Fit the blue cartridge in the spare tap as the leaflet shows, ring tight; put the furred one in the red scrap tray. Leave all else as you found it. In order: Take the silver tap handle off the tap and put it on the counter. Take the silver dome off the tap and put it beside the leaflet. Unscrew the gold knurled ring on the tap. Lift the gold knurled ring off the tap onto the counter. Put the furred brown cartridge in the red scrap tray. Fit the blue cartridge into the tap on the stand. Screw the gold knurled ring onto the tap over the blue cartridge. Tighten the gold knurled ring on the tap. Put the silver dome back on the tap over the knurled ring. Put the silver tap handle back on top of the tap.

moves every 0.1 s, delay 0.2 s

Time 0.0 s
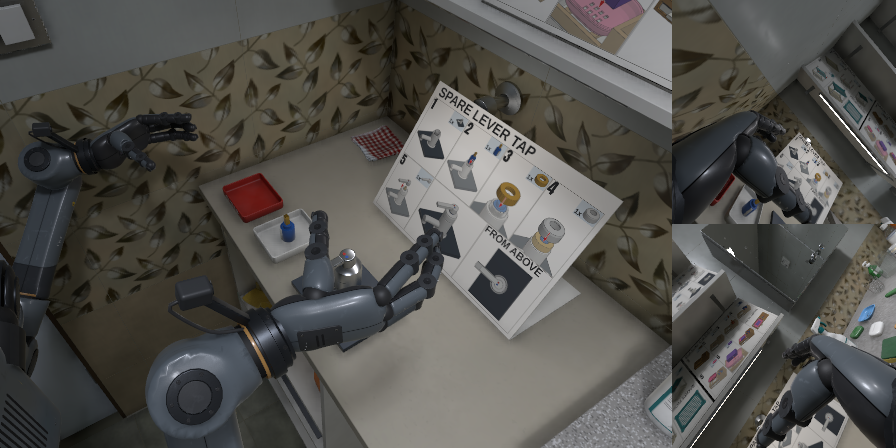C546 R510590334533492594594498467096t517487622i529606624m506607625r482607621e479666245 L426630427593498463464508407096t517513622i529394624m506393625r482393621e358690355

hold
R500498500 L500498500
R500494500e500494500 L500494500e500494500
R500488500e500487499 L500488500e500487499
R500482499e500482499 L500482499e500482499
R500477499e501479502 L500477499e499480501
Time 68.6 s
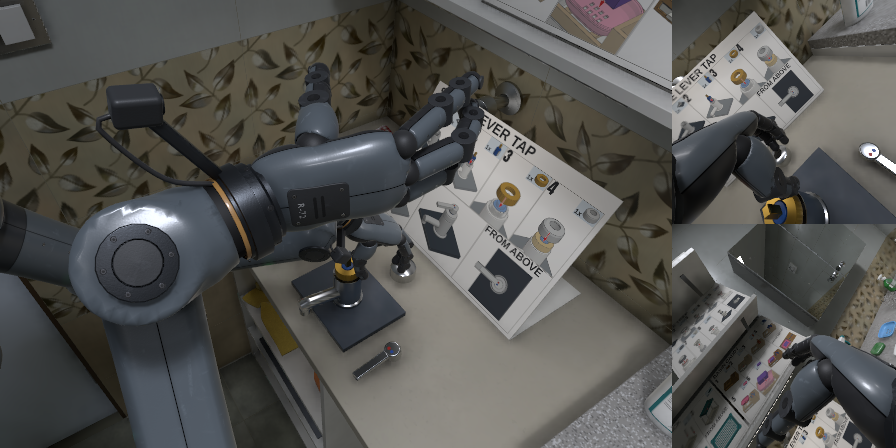C546 R511548333533492594594498467096t517487622i529606623m506607625r482607621e478625244 L516668385501600499407500464052t519483623i527414625m506415625r487460566e406647369

L495501532t496507500
L511501530t495499500
L526500516t494494500
R503501499 L534500498t496490500
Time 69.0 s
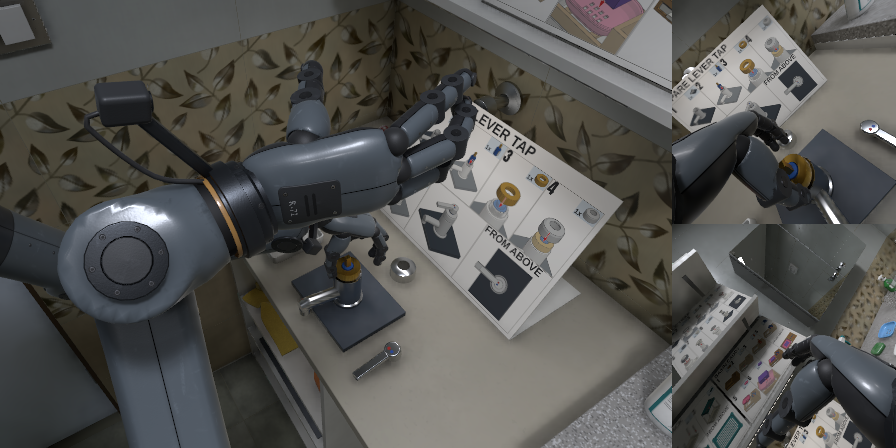C546 R509548334533492594594497467096t517487622i529606623m506607625r482607621e478625245 L509669395500600499407500463071t521502623i527414625m506415625r487460566e403646373

L527499479t501490501
R502500495 L514499465t506492501
R500499495 L494499464t509498501e492508491
L475501476t508508501
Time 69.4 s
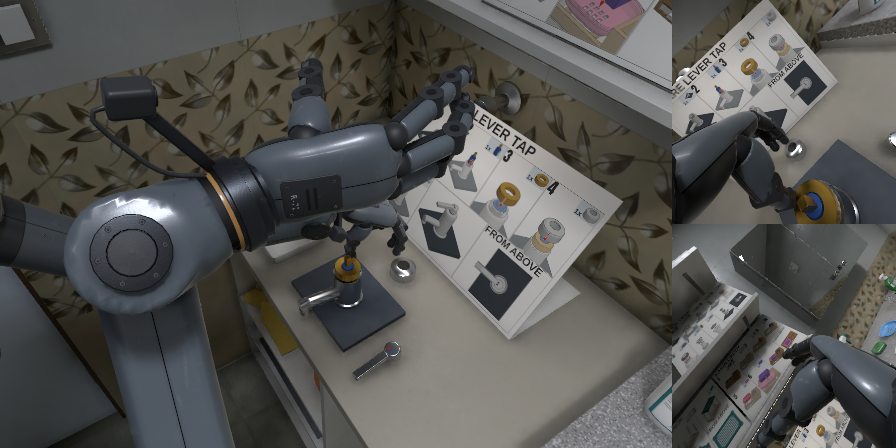C546 R510548335533493594594498467096t517487622i529606623m506607625r482607621e478625245 L520669394500600499407500464054t508485623i527414625m506415625r487460566e412644371

L467501498t505511501
R497499504 L467501513t502512500
R498500505 L475500513t499509500
R500501503 L486499504t497504499
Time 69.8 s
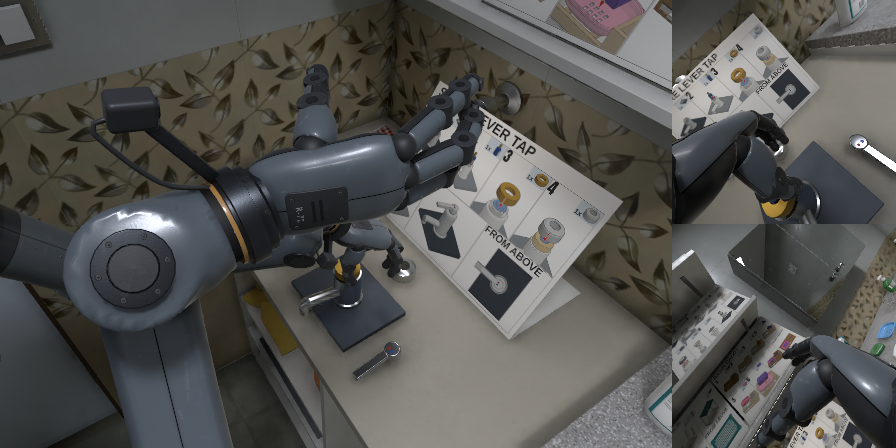C546 R510548333533492594594498467096t517487622i529606623m506607625r482607621e478625245 L511668386501600499407501464058t522490624i527414625m506415625r487460566e401648370

L495499498t497499500
R501500497 Lt497497500
L501500498t498497500
hold
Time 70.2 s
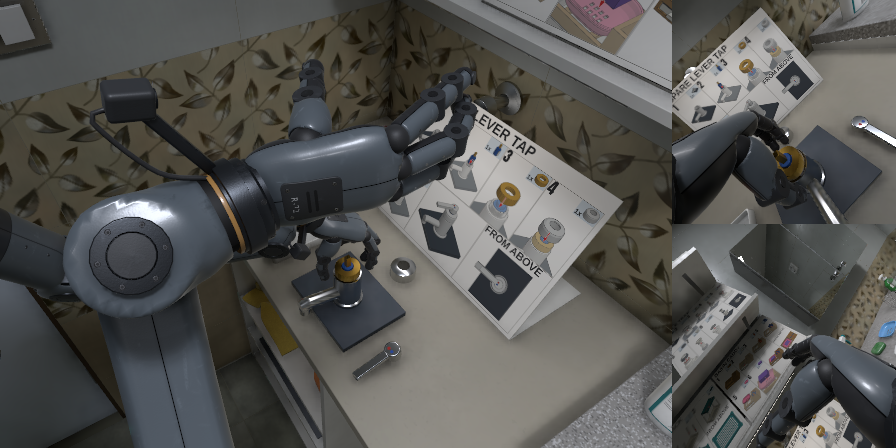C546 R510548334533492594594498467096t517487622i529606623m506607625r482607621e478625245 L505668388501600499407500463063t518494624i527414625m506415625r487460566e397648370

hold
hold
Lt500495500i500504500m500505500
L500499500
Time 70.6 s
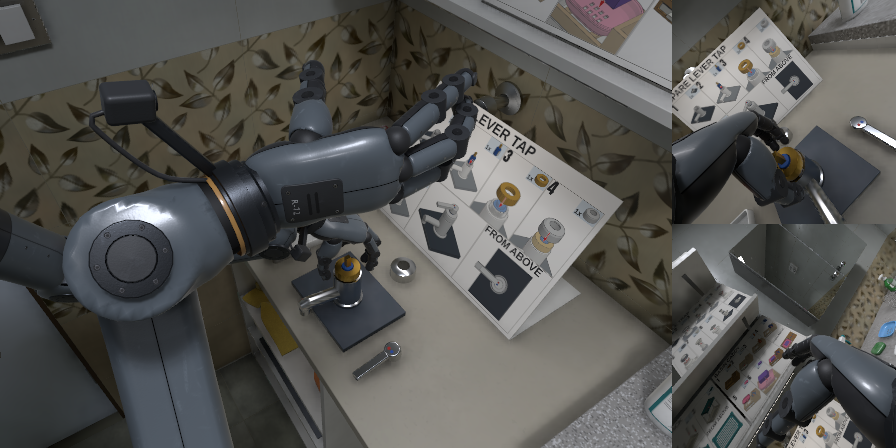C546 R510548334533492594594498467096t517487622i529606623m506607625r482607621e478625245 L505669388501600499407500463061t517492624i527414625m506415625r487460566e398648370

Lt500495500i500504500m500505500
Lt500496500i500504500m500505500
Lt500496500i500505500m500505500
Lt500496500i500505500m500506500
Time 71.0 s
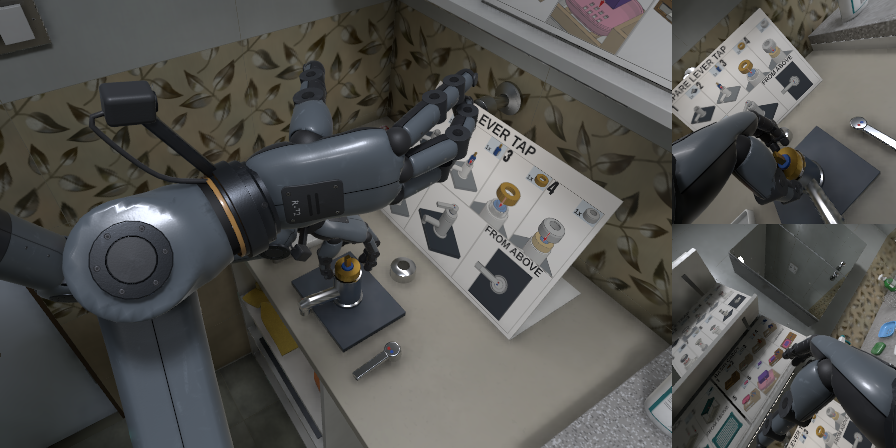C546 R510548334533492594594498467096t517487622i529606623m506607625r482607621e478625245 L505668388501600499407500463051t517487624i527419625m506420625r487460566e398648370

Lt500496500i499506500m500506500
Lt500496500i499506500m500506500
Lt500501500i499506500m500500499
Lt501488498i500506498m500507497r500500499
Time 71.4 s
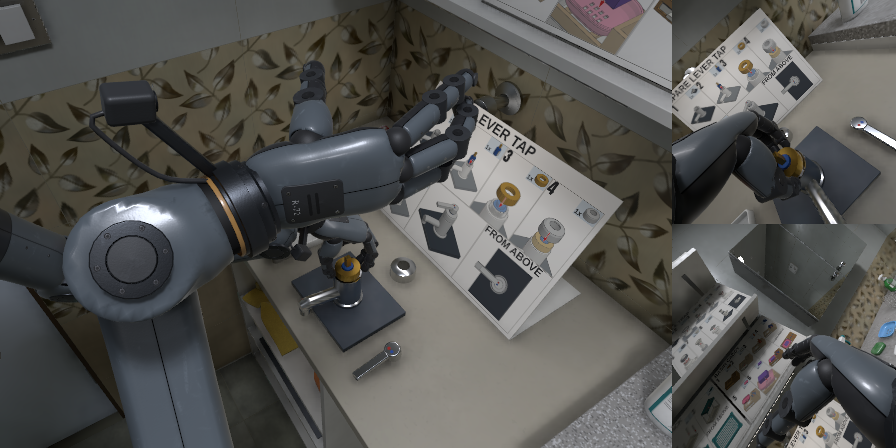C546 R510548334533492594594498467096t517487622i529606623m506607625r482607621e478625245 L505668388501600499407500463041t517483624i526425625m506426625r487460566e398648370

Lt502473494i499512497m500513496r500500497
Lt503462488i499518495m500519494
Lt503470492i499514497m500515495r500500497
Lt503476494i499512497m500513496r500500497
Lr500500497
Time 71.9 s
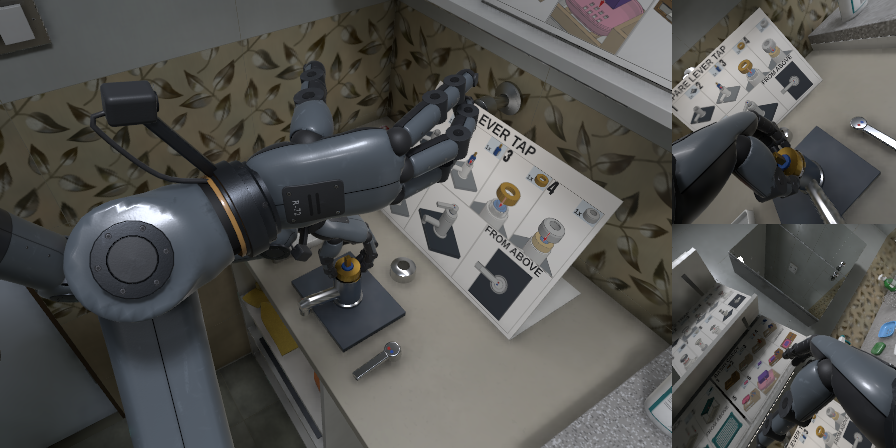C546 R510548334533492594594498467096t517487622i529606623m506607625r482607621e478625245 L505668388500600499407500463037t516481623i526427625m506427625r487460564e398648370

Lr500500497
hold
L500500500501503500500r500499497
L500500500501510500500
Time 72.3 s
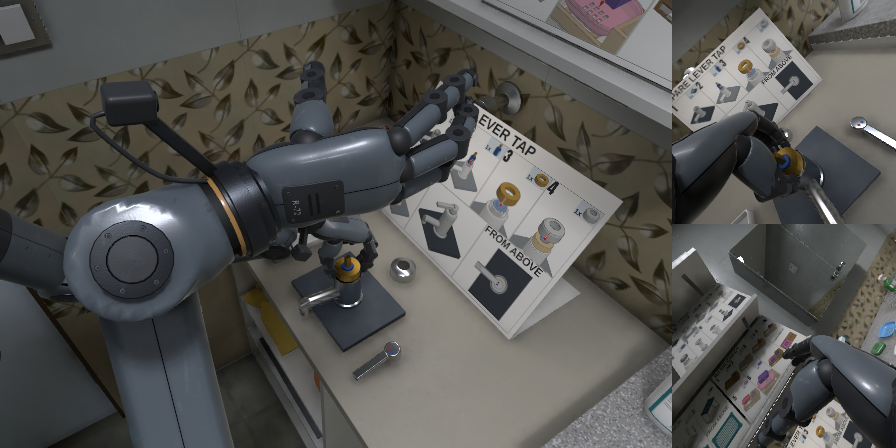C546 R510548334533492594594498467096t517487622i529606623m506607625r482607621e478625245 L505668388500600499407500463037t517481623i526427624m506427625r487460560e398648370

L499499500500516500500
L499499500500520500500r500499499
L500500500500522499500t502472492i499515497m500515495
L499499499500523499500t502468490i499516496m500516494r500499499
